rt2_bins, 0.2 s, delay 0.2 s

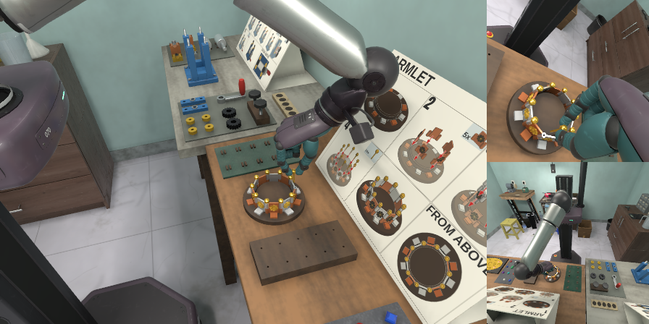R 548 -28 86, 3 10 -99, -95 30 0, 0, tips 15 37 124, 17 57 125, 7 45 63, -10 43 56, -22 42 51. Base. Camera 357 -486 525, 15 75 -64, 97 -24 -7

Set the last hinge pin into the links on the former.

0 129 128 124 128 128 128 255 128 128 128 128 128 128 128 128 128 128 128 128 128 128 128 128 128 128
